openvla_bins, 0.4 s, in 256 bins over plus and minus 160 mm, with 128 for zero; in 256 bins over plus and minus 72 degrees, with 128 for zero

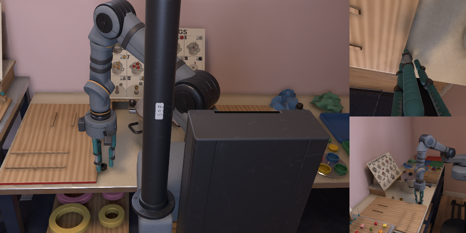R -248 161 1268, -7 84 54, 42 -47 78, 38. Base. Camera 864, 7 -84 -54

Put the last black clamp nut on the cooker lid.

128 129 128 128 128 128 75 128 128 128
